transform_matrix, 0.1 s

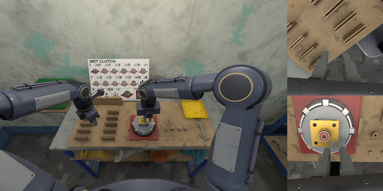R 442 -28 136, 0 0 -100, 10 -100 0, 16. L 413 246 164, 0 0 -100, -71 -70 0, 24. Base. Camera 54 0 722, 70 -1 -72, -1 -100 0
right matrix: 0.995 0.096 0.002 0.442 0.096 -0.995 0.000 -0.028 0.002 0.000 -1.000 0.136; gripper: 0.016
left matrix: 0.701 -0.714 -0.001 0.413 -0.714 -0.701 0.000 0.246 0.000 0.000 -1.000 0.164; gripper: 0.024
base: 0.000 0.000 0.000

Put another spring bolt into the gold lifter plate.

right matrix: 0.964 0.267 0.000 0.443 0.267 -0.964 -0.002 -0.056 0.000 0.002 -1.000 0.136; gripper: 0.020
left matrix: 0.701 -0.713 -0.002 0.412 -0.713 -0.701 0.001 0.246 -0.002 0.000 -1.000 0.164
